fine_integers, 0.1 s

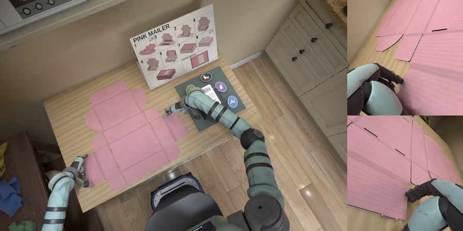R 529 -208 886, -4 -8 -100, 41 91 -9, 81, tips 13 -10 103, 17 90 104, 3 90 105. L 494 313 883, -8 4 -100, -91 41 9, 61, tips 13 11 103, 13 -88 104, 5 -37 63. Base. Camera 262 -54 1940, 24 -12 -96, -45 -89 0
52940,-20752,88621,-6615,-30496,1341,8060,1315,-1022,10337,1747,8974,10398,339,8955,10510,49415,31291,88346,16766,-26029,-1166,6086,1268,1078,10315,1290,-8842,10401,498,-3694,6251,0,0,0

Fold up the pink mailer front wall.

51564,-20764,88474,-6612,-30488,1350,8060,1303,-1033,10333,1784,8896,10429,353,8915,10520,48029,31285,88185,16733,-26001,-1191,6068,1271,1088,10327,1337,-8926,10367,500,-3702,6251,-3,0,0
